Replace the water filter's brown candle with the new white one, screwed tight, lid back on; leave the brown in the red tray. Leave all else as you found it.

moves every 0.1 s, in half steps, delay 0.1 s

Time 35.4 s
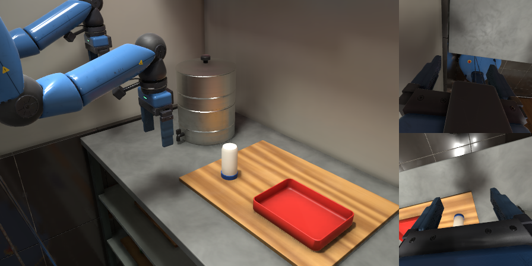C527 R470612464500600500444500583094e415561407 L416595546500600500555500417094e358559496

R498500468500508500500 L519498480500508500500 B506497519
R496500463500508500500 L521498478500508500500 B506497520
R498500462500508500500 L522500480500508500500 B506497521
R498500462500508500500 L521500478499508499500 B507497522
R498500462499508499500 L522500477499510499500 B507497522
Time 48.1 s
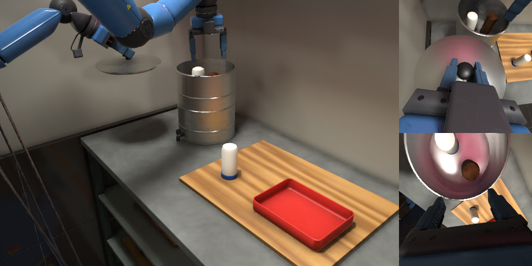C527 R506580538503600503600497508085e460539471 L444576540570564532541501409033e340563479

R494506552497536503496
R491506550497534503500
R493504545499530504500
R495502537500524503500
R496502527499516501500
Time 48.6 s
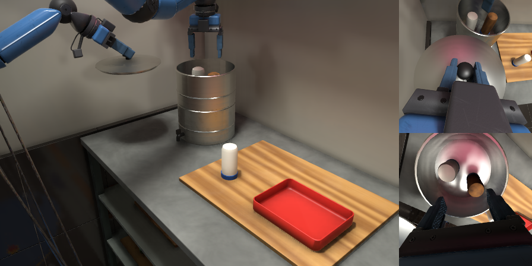C527 R504582550500600500598500480081e463529480 L444576540570564532541500409033e340563479

R496500513500508500500
hold
hold
hold
R500500500
R501500499500500500496
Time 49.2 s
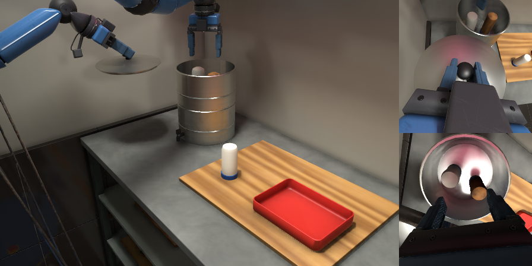C527 R503582553500600500597500475081e463525483 L444576540570564532541501409033e340563479

R504504496
R507508490500500500491
R512514484
R516518480500500500493
R518522476
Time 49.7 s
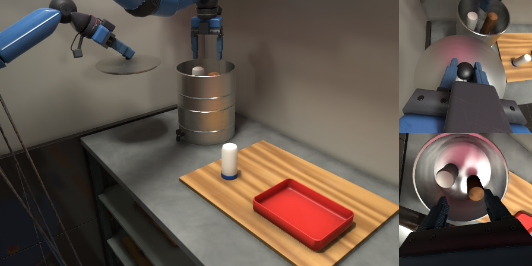C527 R506585550500600500597500475066e464526482 L444576540570564532541500409033e340563479

R516522477500500500496
R515524481
R512530484
R505534491
R501536496
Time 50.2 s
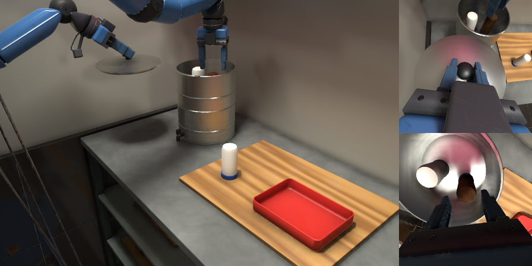C527 R510592545500600499597500475061e466528479 L444576540570564532541501409033e340563479

R500536497
R500536497
R500534500
R500532500
R500526500
